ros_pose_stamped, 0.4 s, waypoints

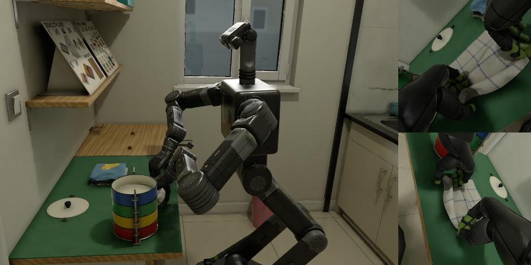R 339 -66 36, 0 0 -100, 73 68 0, 0, tips 15 39 123, 19 51 125, 5 46 125, -12 47 122, -28 49 109. L 357 71 16, -1 0 -100, -99 14 1, 42, tips 15 -18 124, 21 -75 125, 4 -75 125, -12 -76 122, -28 -78 109. Base. Camera 371 1274 700, -13 -94 -31, -99 13 3
right_pose: {position: {x: 0.3393, y: -0.0664, z: 0.0361}, orientation: {x: 0.400, y: 0.916, z: -0.002, w: 0.001}}
right_gripper: {position: 0.0000}
right_thumb: {thumb_x: 0.0153, thumb_y: 0.0392, thumb_z: 0.1234}
right_index: {index_x: 0.0193, index_y: 0.0514, index_z: 0.1252}
right_middle: {middle_x: 0.0055, middle_y: 0.0456, middle_z: 0.1249}
right_ring: {ring_x: -0.0124, ring_y: 0.0466, ring_z: 0.1220}
right_little: {little_x: -0.0280, little_y: 0.0495, little_z: 0.1089}
left_pose: {position: {x: 0.3571, y: 0.0711, z: 0.0157}, orientation: {x: 0.657, y: -0.754, z: -0.002, w: 0.005}}
left_gripper: {position: 0.0419}
left_thumb: {thumb_x: 0.0152, thumb_y: -0.0183, thumb_z: 0.1244}
left_index: {index_x: 0.0208, index_y: -0.0751, index_z: 0.1253}
left_middle: {middle_x: 0.0041, middle_y: -0.0754, middle_z: 0.1251}
left_ring: {ring_x: -0.0124, ring_y: -0.0762, ring_z: 0.1218}
left_little: {little_x: -0.0280, little_y: -0.0780, little_z: 0.1093}
base: {forward: 0.0000, left: 0.0000, turn_left: 0.000}

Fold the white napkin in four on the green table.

right_pose: {position: {x: 0.3394, y: -0.0659, z: 0.0357}, orientation: {x: 0.400, y: 0.917, z: -0.004, w: 0.000}}
right_thumb: {thumb_x: 0.0182, thumb_y: 0.0611, thumb_z: 0.1139}
right_index: {index_x: 0.0196, index_y: 0.0393, index_z: 0.1194}
right_middle: {middle_x: 0.0047, middle_y: 0.0397, middle_z: 0.1214}
right_ring: {ring_x: -0.0124, ring_y: 0.0465, ring_z: 0.1220}
right_little: {little_x: -0.0279, little_y: 0.0494, little_z: 0.1089}
left_pose: {position: {x: 0.3563, y: 0.0719, z: 0.0134}, orientation: {x: 0.657, y: -0.754, z: -0.002, w: 0.005}}
left_thumb: {thumb_x: 0.0150, thumb_y: -0.0184, thumb_z: 0.1244}
left_index: {index_x: 0.0208, index_y: -0.0752, index_z: 0.1253}
left_middle: {middle_x: 0.0041, middle_y: -0.0755, middle_z: 0.1251}
left_ring: {ring_x: -0.0125, ring_y: -0.0763, ring_z: 0.1218}
left_little: {little_x: -0.0279, little_y: -0.0782, little_z: 0.1093}
base: {forward: 0.0001, left: 0.0004, turn_left: 0.000}
